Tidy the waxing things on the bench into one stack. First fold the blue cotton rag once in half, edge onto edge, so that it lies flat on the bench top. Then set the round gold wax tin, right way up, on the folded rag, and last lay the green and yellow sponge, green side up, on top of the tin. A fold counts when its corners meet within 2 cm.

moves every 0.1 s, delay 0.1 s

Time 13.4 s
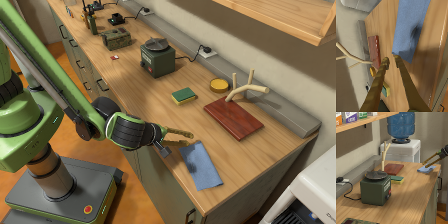C545 R519657375567563539457575450016e391516385

R506498533490487506500
R506500533490487506500
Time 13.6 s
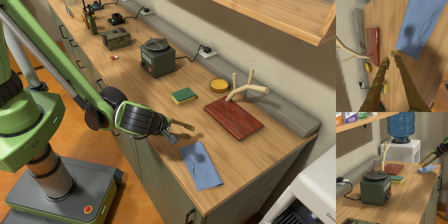C545 R520657382560569540460569440016e390515389

R506499534490487506500
R506500533489487506500
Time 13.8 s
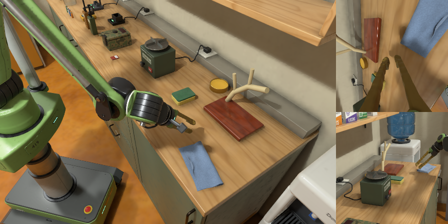C545 R522657390552575540463562431016e390514393

R506500533489487506500
R505500533490486505500
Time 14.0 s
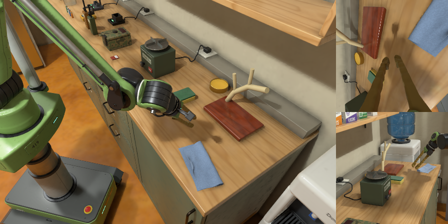C545 R523657397545581538467554422016e391514396

R506501533490487505500
R506501533490487506500
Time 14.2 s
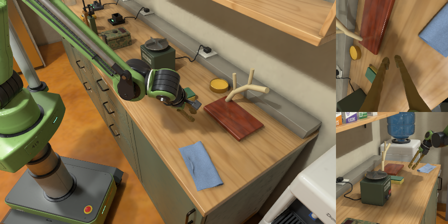C545 R525658404537586535474546415016e392514400

R506500533490487506500
R506500532489487506500
